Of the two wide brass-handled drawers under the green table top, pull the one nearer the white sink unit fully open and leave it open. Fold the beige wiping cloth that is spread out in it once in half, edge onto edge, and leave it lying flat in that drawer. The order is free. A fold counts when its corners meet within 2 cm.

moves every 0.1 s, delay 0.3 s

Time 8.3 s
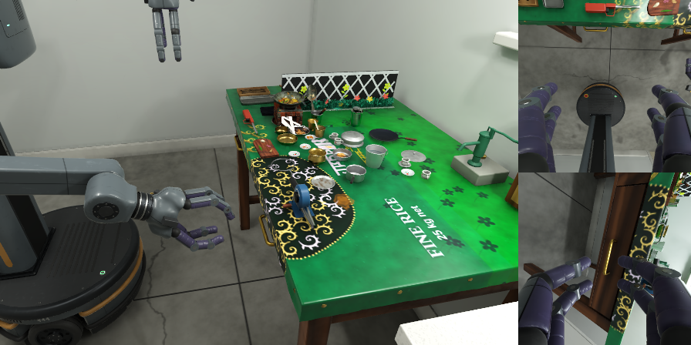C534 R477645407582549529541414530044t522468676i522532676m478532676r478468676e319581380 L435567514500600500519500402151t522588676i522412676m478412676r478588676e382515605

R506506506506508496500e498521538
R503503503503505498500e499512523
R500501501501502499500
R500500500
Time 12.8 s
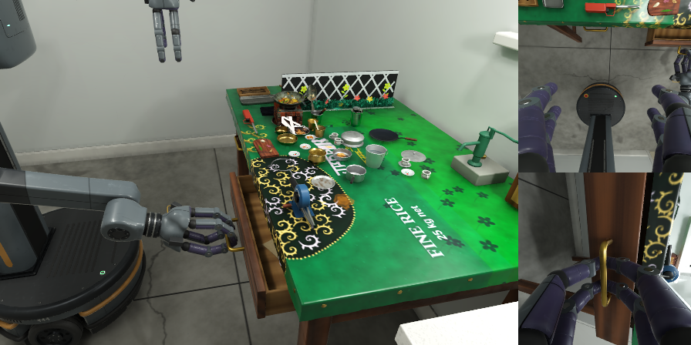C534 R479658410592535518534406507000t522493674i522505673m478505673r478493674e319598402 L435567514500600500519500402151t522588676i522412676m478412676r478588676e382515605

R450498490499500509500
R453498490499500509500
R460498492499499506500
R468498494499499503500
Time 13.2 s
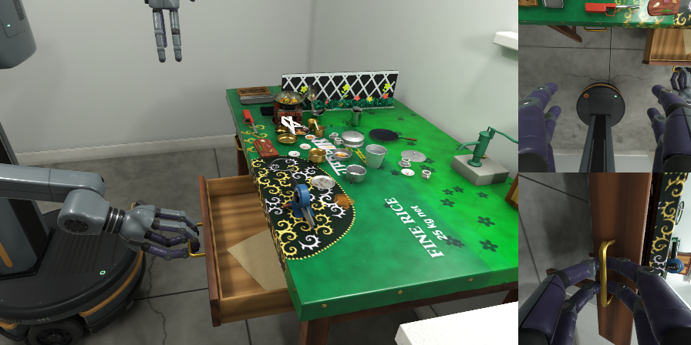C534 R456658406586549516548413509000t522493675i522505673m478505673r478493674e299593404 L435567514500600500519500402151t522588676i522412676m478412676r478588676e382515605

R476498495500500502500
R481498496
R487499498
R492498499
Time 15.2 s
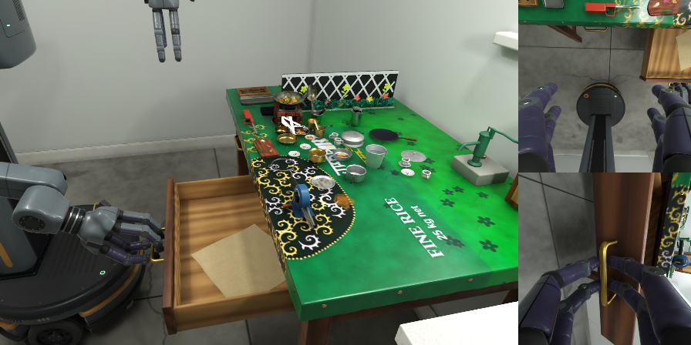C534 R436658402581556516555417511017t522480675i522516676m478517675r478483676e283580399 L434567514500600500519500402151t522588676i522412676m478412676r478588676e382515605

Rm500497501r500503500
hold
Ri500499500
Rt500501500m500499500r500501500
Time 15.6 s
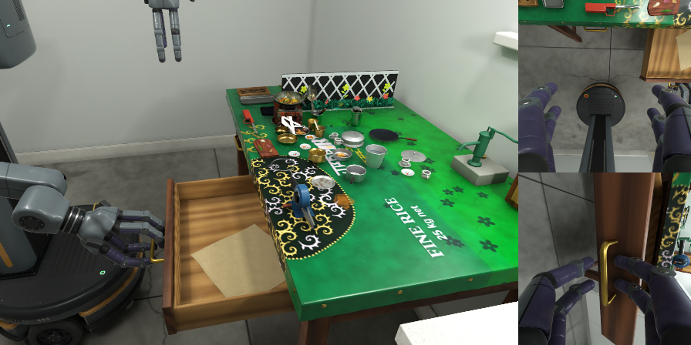C534 R436658402581556516555417511032t522474676i522526676m478527675r478473676e282580399 L435567514500600500519500402151t522588676i522412676m478412676r478588676e382515605

R498498499r500501500
R487490497498500500500r500501500
R479481495495500501500
R484477496490498502500
R494475498485496503500
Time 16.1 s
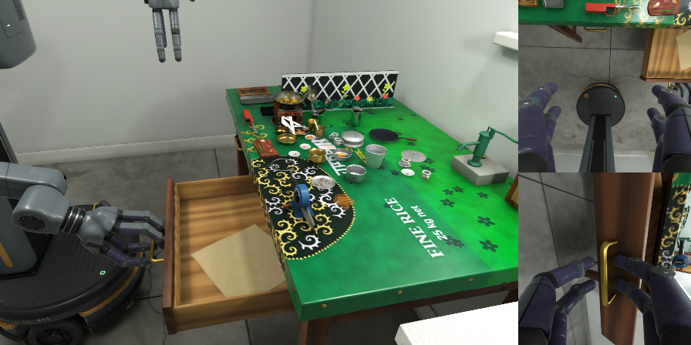C534 R436658402581556516555417511031t522475676i522525676m478525676r478474676e282580399 L435567514500600500519500402151t522588676i522412676m478412676r478588676e382515605

R502477498482496504500
R505478498481496504500
R505479499482496504500
R505480500482496504500
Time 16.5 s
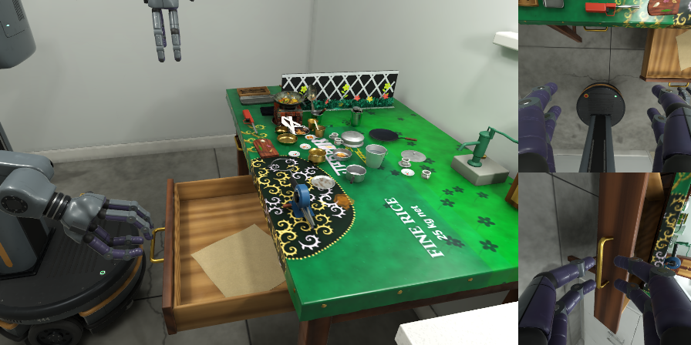C534 R429649400579560510557421524030t522475676i522525676m478525676r478475676e275576404 L434566514500600500519500402151t522588676i522412676m478412676r478588676e382515605

R506480500482496504500
R507481500482496504500
R509483500483494505500
R512484499484492506500
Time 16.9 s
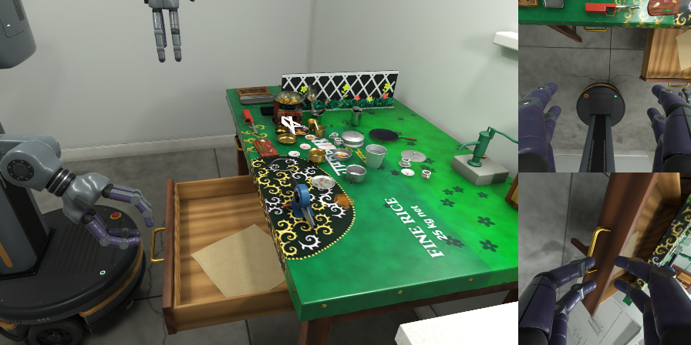C534 R431640399574567498559435548030t522475676i522525676m478525676r478475676e276580408 L434567514500600500519500402151t522588676i522412676m478412676r478588676e382515605

R514487499486490507500
R517489499488489508500
R519492498490487509500
R521495498492486510500
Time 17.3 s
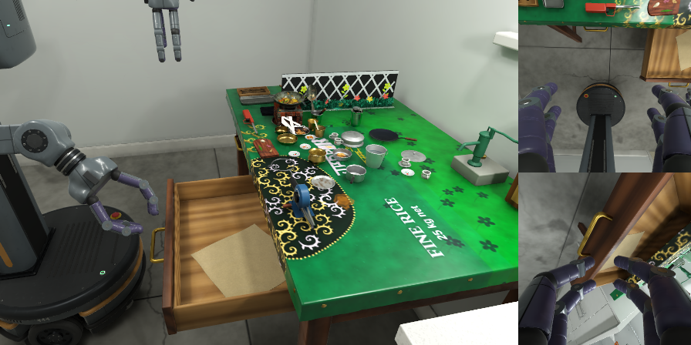C534 R434633399570570486558455568030t522475676i522525676m478525676r478475676e281582403 L434567514500600500519500402151t522588676i522412676m478412676r478588676e382515605

R522498498495486511500
R522500498496485511500e543485467
R523500498497485511500
R523500499497485512500
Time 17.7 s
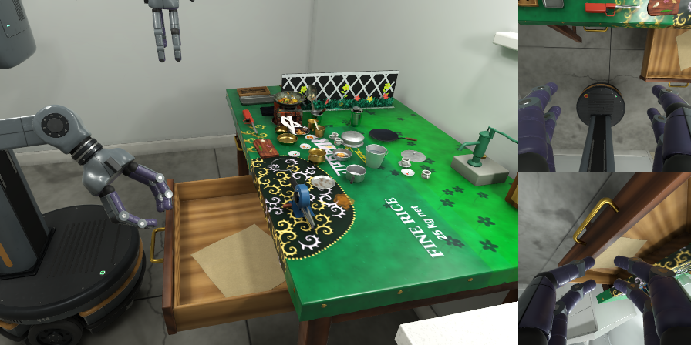C534 R441629398564576487550472582030t522475676i522525676m478525676r478475676e296578386 L435567514500600500519500402151t522588676i522412676m478412676r478588676e382515605

R523499499497485512500
R523500498496485511500
R523500499496485511500
R523500499497485511500
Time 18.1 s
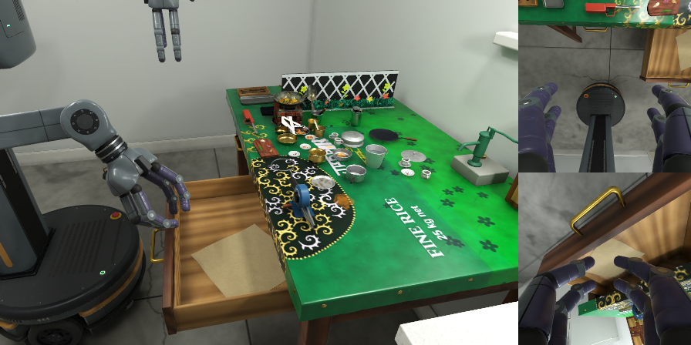C534 R452630397550586495532486594030t522475676i522525676m478525676r478475676e315571372 L434567514500600500519500402151t522588676i522412676m478412676r478588676e382515605

R520499499498487509500
R516499499498490508500e535474493
R513500499498491507500e531480497
R514501498498491506500e525498505
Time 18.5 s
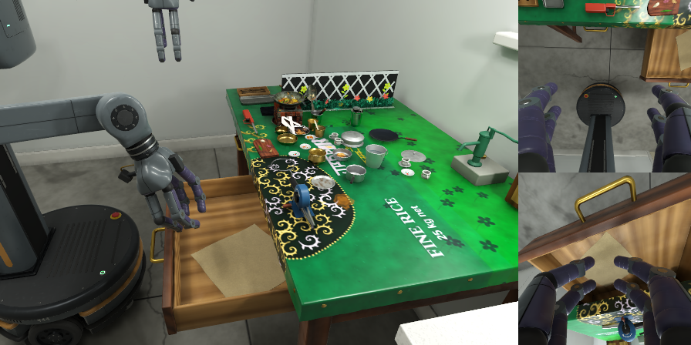C534 R462631397536593500511496599030t522475676i522525676m478525676r478475676e336559364 L435567514500600500519500402151t522588676i522412676m478412676r478588676e382515605

R514503499498491506500e521516512
R515503499498490506500e521525517
R517507499498488507500e524531524
R521512500497486508500e531530530
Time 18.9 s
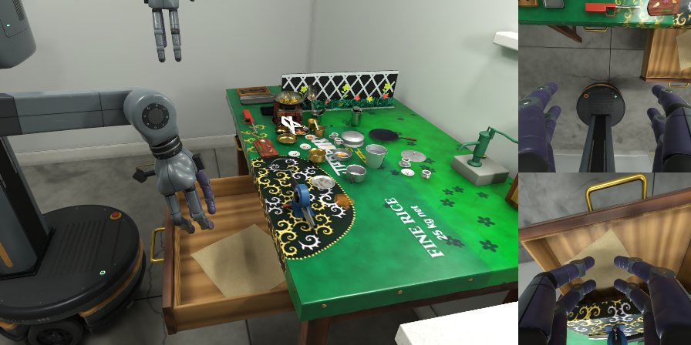C534 R468631396525597501496499600030t522475676i522525676m478525676r478475676e349553363 L434567514500600500519500402151t522588676i522412676m478412676r478588676e382515605

R522521501497484508500e534522530
R522528501497483507500
R521533500497482505500
R521536500498483504500
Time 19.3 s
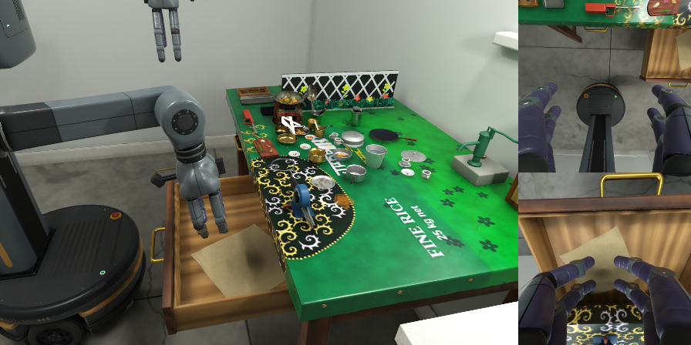C534 R475635395513599502478501598030t522475676i522525676m478525676r478475676e360565373 L434566514500600500519500402151t522588676i522412676m478412676r478588676e382515605

R518533500498485503500
R514527500498488502500
R508517499498493501500
R503507499499497500500
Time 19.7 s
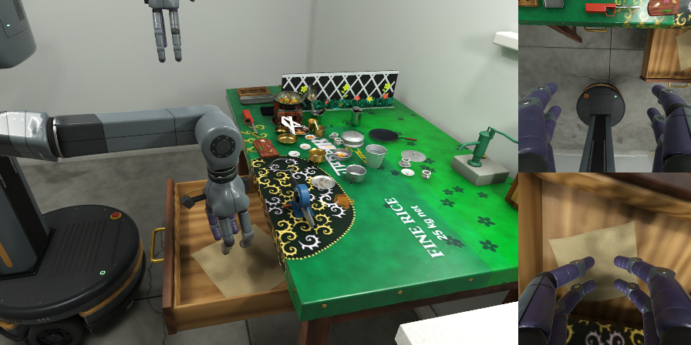C534 R484648396503600502453500588030t522475676i522525676m478525676r478475676e375570385 L435567514500600500519500402151t522588676i522412676m478412676r478588676e382515605

hold
hold
R499507499500498499500
R499514497500496500500
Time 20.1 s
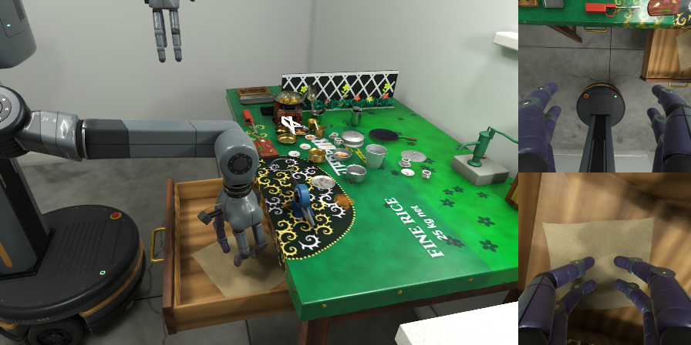C534 R488656395499600500442499582030t522475676i522525676m478525676r478475676e382571392 L435567514500600500519500402151t522588676i522412676m478412676r478588676e382515605

R499515498
R499511500
R495505502499504499500
R491502504499508500500
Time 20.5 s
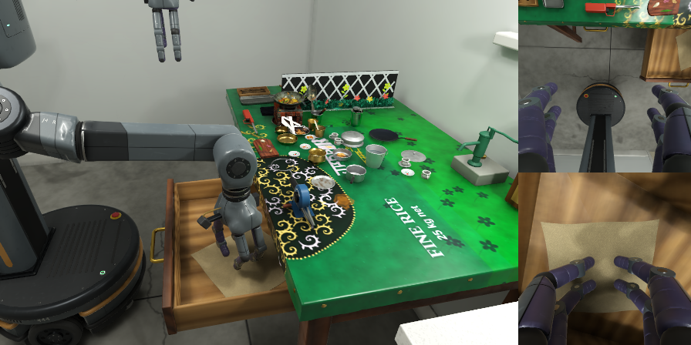C534 R488659395500600500440500580030t522475676i522525676m478525676r478475676e382572393 L434567514500600500519500402151t522588676i522412676m478412676r478588676e382515605

R488502507500511500500
R486502509500513500500
R484502510500514500500
R483502511500515501500
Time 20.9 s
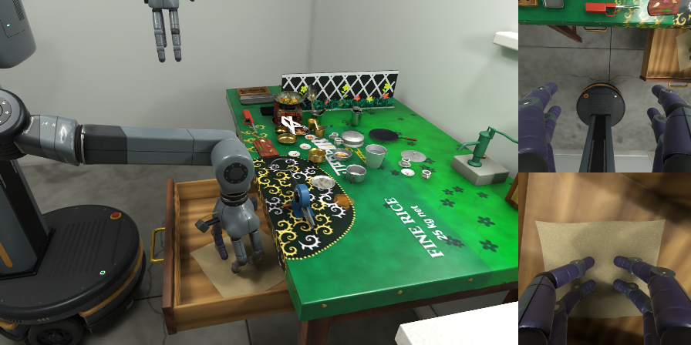C534 R486662396500600500444500583030t522475676i522524676m478524676r478475676e380573393 L434567514500600500519500402151t522588676i522412676m478412676r478588676e382515605

R483502510500515501500r500501500
R484502509500514501500
R487502508500512501500m500502501
R489502507500509500500i500502501
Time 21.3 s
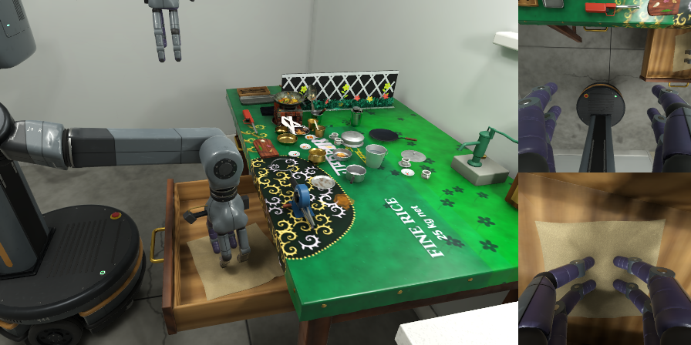C534 R481662399501600500460501592029t522475676i522524675m478523676r478475676e374575389 L434567514500600500519500402151t522588676i522412676m478412676r478588676e382515605

R493502504501505500500m500503501
hold
hold
Ri500502501
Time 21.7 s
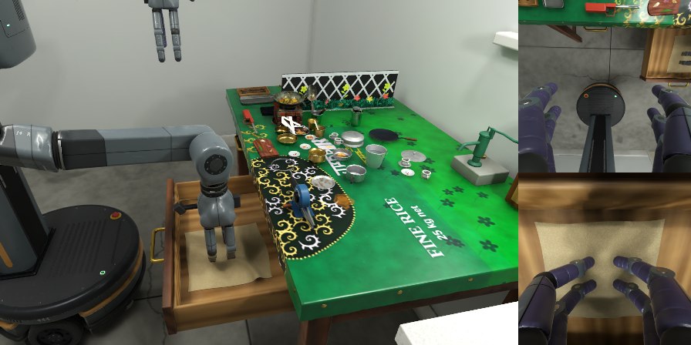C534 R475662403501600499479501598029t522475676i522524675m478524676r478476676e369576387 L434567514500600500519500402151t522588676i522412676m478412676r478588676e382515605

R500500500r500499500
R501495497
R503488491
R509485477m500499500
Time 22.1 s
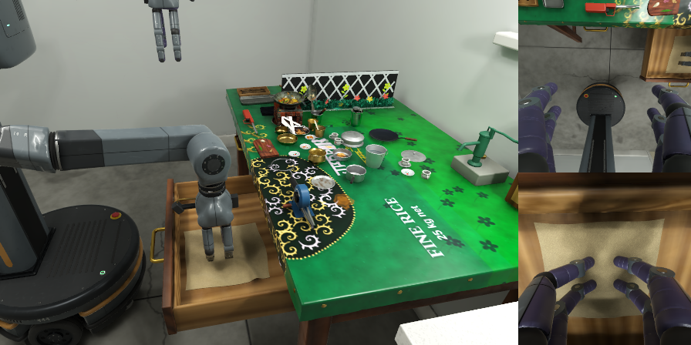C534 R474662404501600500481500598030t522475676i522524676m478525676r478476676e369577387 L434567514500600500519500402151t522588676i522412676m478412676r478588676e382515605

R514487465i500499499
R516496459
R515504460
R510509473
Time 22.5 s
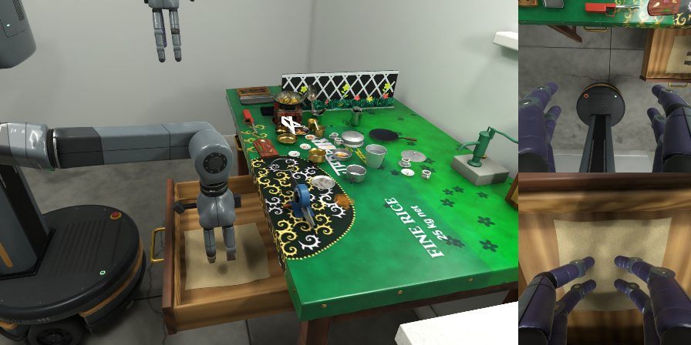C534 R477657397500600500481500598031t522475676i522526677m478526676r478475676e370575385 L434567514500600500519500402151t522588676i522412676m478412676r478588676e382515605

R505511487499500500500
R502511496
R500509499
hold
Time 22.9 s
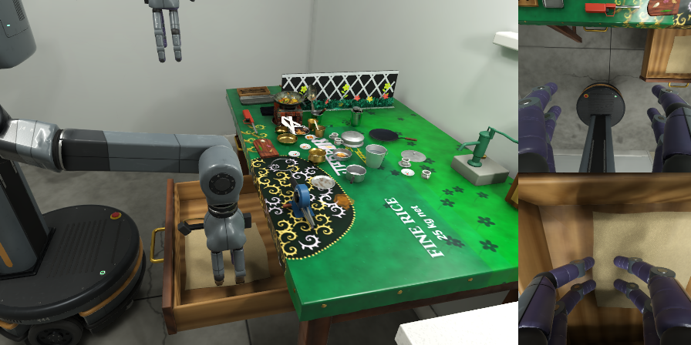C534 R482659382500600501481499598030t522475676i522524676m478525676r478475676e375572387 L435567514500600500519500402151t522588676i522412676m478412676r478588676e382515605

hold
R500502500
hold
Rt500503500i500497500m500496500r500504500
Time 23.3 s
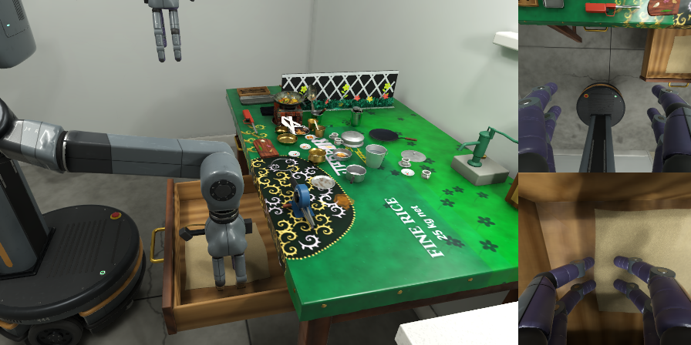C534 R482662382500600500481500598030t522475676i522524676m478524676r478475676e377572389 L434567514500600500519500402151t522588676i522412676m478412676r478588676e382515605

Rt500504500i500496500m500495500r500505500
Rt500504500m500495500r500505500
Rt500504500i500496500m500495500r500505500
Rt500504500i500496500m500495500r500505500
Rt500504500m500495500r500505500
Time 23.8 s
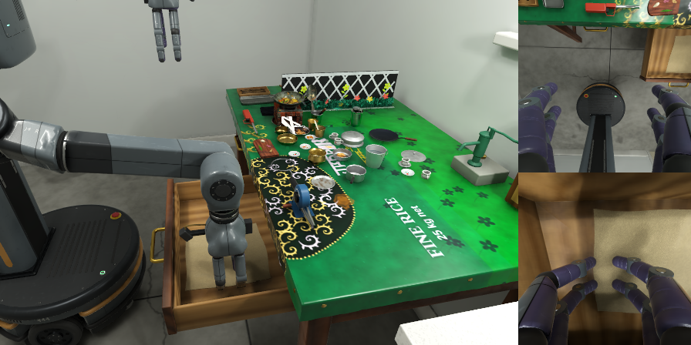C534 R482662382500600500481500598024t522478676i522522675m478521676r478479676e377572389 L434567514500600500519500402151t522588676i522412676m478412676r478588676e382515605

Rt500504500i500496500m500496500r500505500
Rt500504500m500496500r500505500
Rt500504500i500496500m500496500r500505500
Rt500504500m500496500r500505500
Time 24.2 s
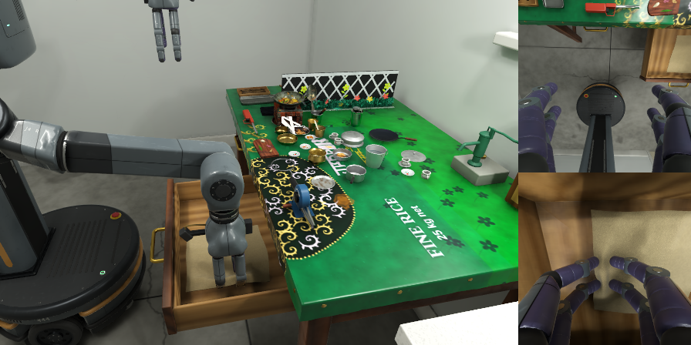C534 R482662382500600500481500598015t522483676i522517675m478515676r478484676e377573389 L434567514500600500519500402151t522588676i522412676m478412676r478588676e382515605

Rt500504501i500496501m500496501r500505500
Rt500504500m500495500r500506499
Rt500505500i500496500m500499499r500507499
Rt500505500i500494500m500499499r500503499
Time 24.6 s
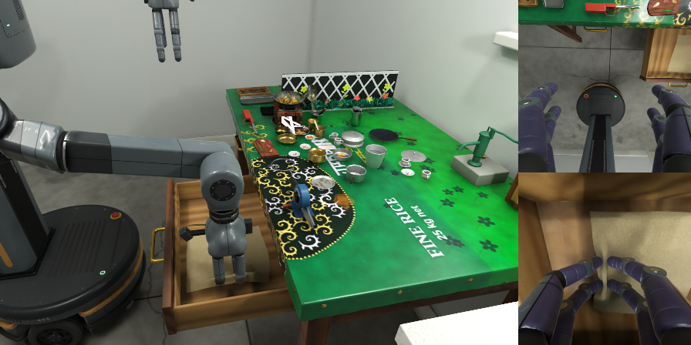C534 R482662382500600500481500598006t522489676i522514675m478513676r478488677e377572389 L434567514500600500519500402151t522588676i522412676m478412676r478588676e382515605

Rt500505500
R499503501t500504499i500498499r500504498
Rt500506497i500492496m500492497r500510496
Rt500509495i500487494m500487495r500514494
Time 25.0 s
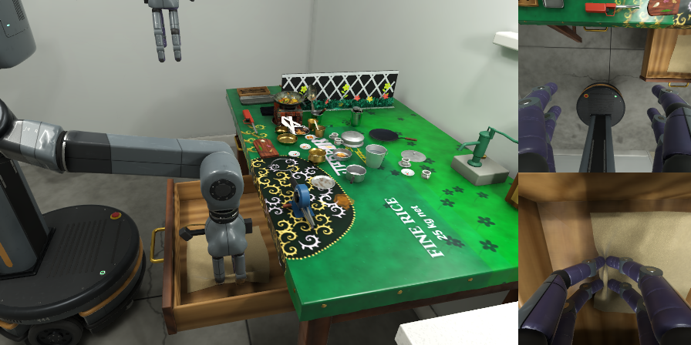C534 R483661382500600500481500598000t522492677i522511677m478514677r478488677e377572389 L434567514500600500519500402151t522588676i522412676m478412676r478588676e382515605

R499502501i500487495r500514495
R499497502
R499491503t500509497
R499485503
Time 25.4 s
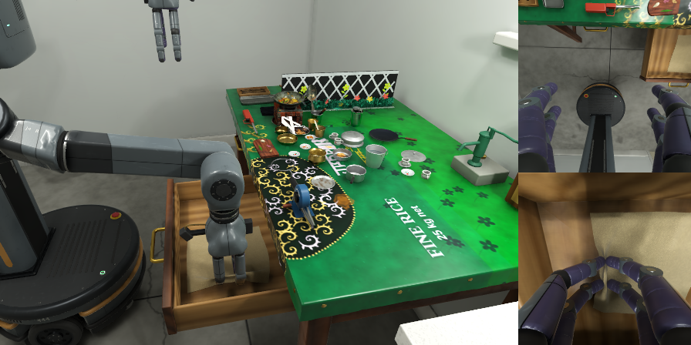C534 R482662382500600500481500598000t522493676i522511676m478510675r478492676e377572389 L434567514500600500519500402151t522588676i522412676m478412676r478588676e382515605

R499483504
R499488503
hold
hold
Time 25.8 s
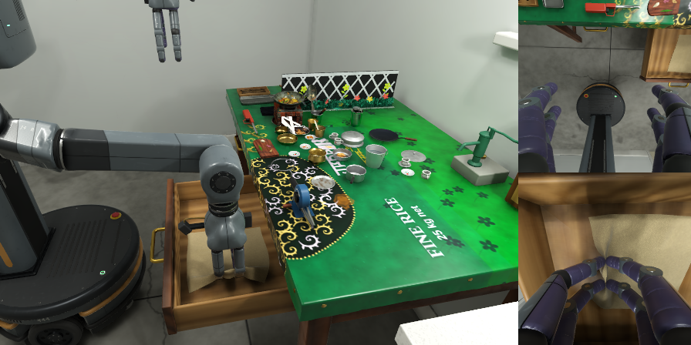C534 R482657383500600500481500598000t522493677i522511677m478511676r478492676e376572387 L435567514500600500519500402151t522588676i522412676m478412676r478588676e382515605

hold
R500500500
R500499500
R500494503497501499500
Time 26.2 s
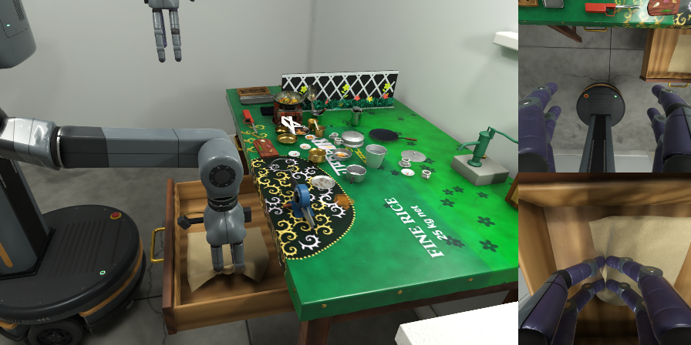C534 R482655383500600500481500598000t522493677i522512677m478511676r478492676e375571386 L435567514500600500519500402151t522588676i522412676m478412676r478588676e382515605

R499489507493503499500
R498486508491504499500
R498486508490503498500
R498487513487502498500
R497487519484501498500
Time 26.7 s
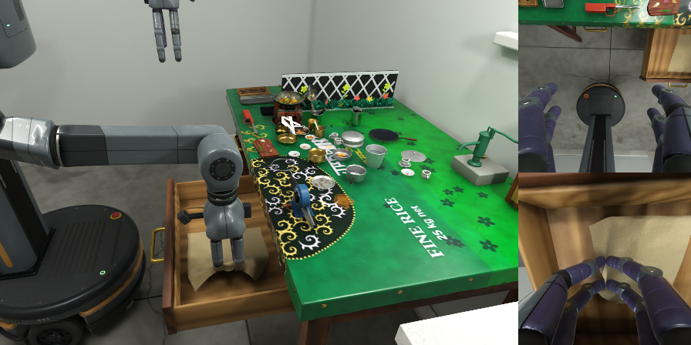C534 R482653385501600495483505598000t522493677i522512677m478511676r478492676e374571386 L435567514500600500519500402151t522588676i522412676m478412676r478588676e382515605

R497489523482500497500
R496492524482500497500
R496495525482500498500
R496498526481500498500
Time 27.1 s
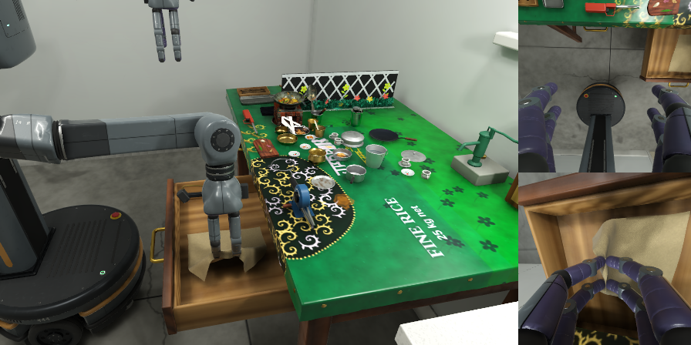C534 R481647390503597476486524596000t522493677i522511677m478511676r478492676e373572385 L435567514500600500519500402151t522588676i522412676m478412676r478588676e382515605

R496501527481500497500
R496504526482500497500t500509496
R496508525482500497500
R496511524482500497500
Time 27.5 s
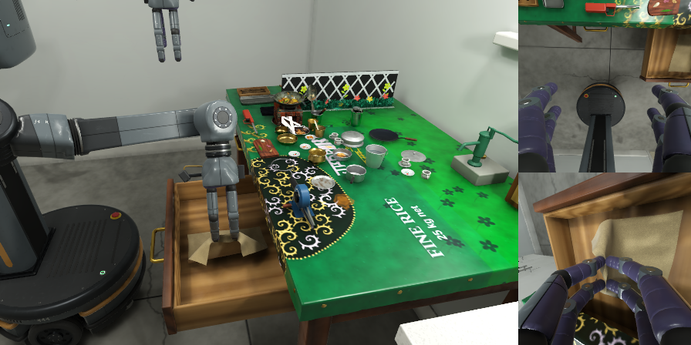C534 R480644398507588454488547587000t522493677i522511677m478511676r478492676e376575391 L434567514500600500519500402151t522588676i522412676m478412676r478588676e382515605

R497512521482500498500
R497512517484500498500
R498512515490500498500
R497513514
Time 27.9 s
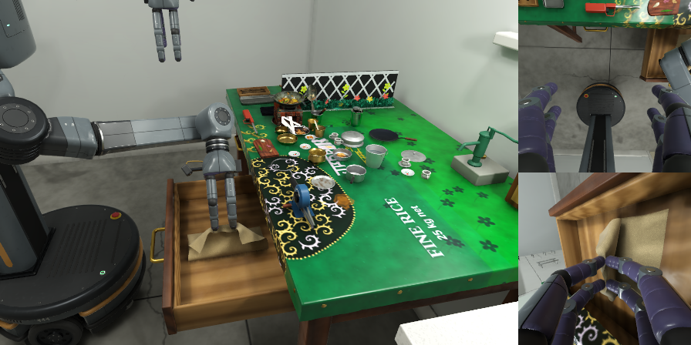C534 R478646410510570429491572569000t522493677i522511676m478511676r478492676e381580402 L434567514500600500519500402151t522588676i522412676m478412676r478588676e382515605

R498513512502499500500
R498514510505499501500
R498513509506500501500
R499511507506500501500
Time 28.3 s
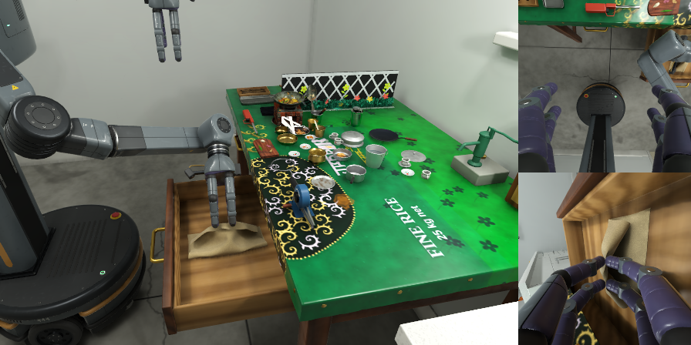C534 R477651416511557419492582557000t522493677i522511676m478511676r478492676e384583413 L435567514500600500519500402151t522588676i522412676m478412676r478588676e382515605

R499507503
hold
hold
R500499500
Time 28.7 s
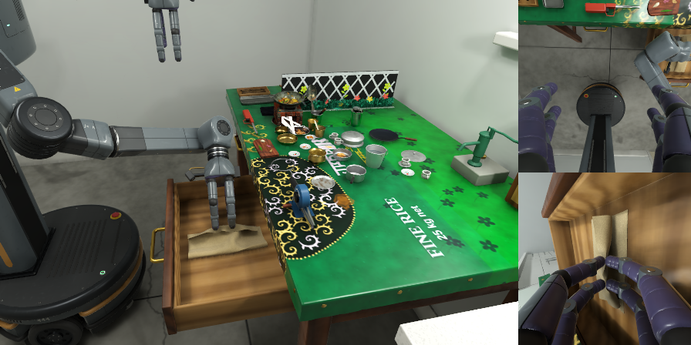C534 R477657420511563423491577563000t522493677i522511676m478511676r478492676e383585415 L435567514500600500519500402151t522588676i522412676m478412676r478588676e382515605

hold
Rt500505496i500491496m500493497r500507496
Rt500497498i500500498m500501499r500498498
Rt500491499i500507499m500507500r500491499
Rt500490500i500509501m500508501r500490501
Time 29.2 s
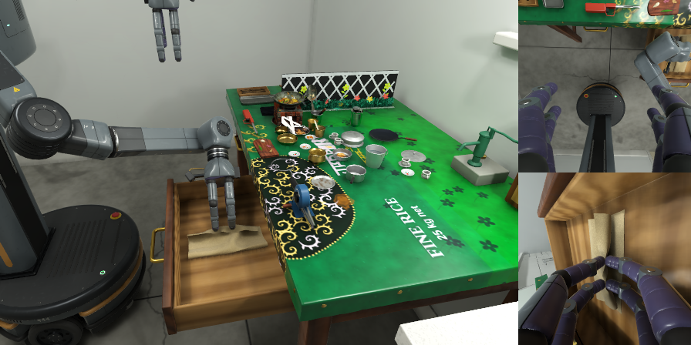C534 R477658421511564424491577564000t522493677i522511676m478511676r478492676e383585414 L435567514500600500519500402151t522588676i522412676m478412676r478588676e382515605

Ri500508501m500507501r500491501
hold
Ri500501500m500501500r500499500
Rt500498500i500502500m500502500r500498500
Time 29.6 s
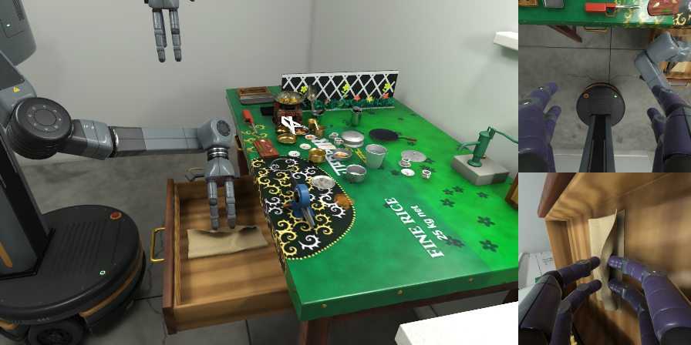C534 R477658421511564424491577564015t522483676i522517676m478517676r478484676e383585414 L435567514500600500519500402151t522588676i522412676m478412676r478588676e382515605

R499496504t500494500i500506500m500506500r500494500
R499491510
R497484516502500500500
R495477519504500500500t500498500i500502500m500502500r500498500
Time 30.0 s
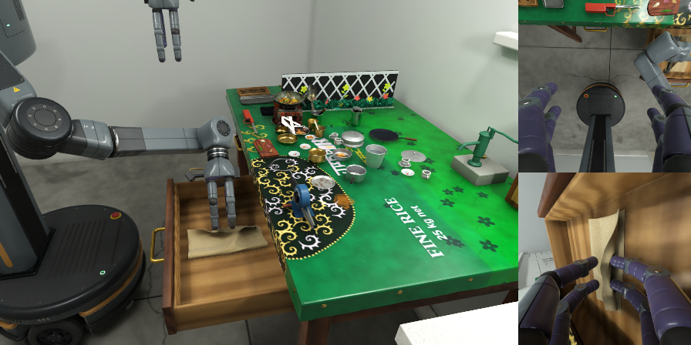C534 R477658421511564424491577564019t522481676i522519676m478519676r478481676e383585414 L435567514500600500519500402151t522588676i522412676m478412676r478588676e382515605

R494474512509500502500t500491500i500510500m500510500r500490500
R495473503513501503500t500485500i500515500m500515500r500485500
R495473497516501503500
R495475495517500503500
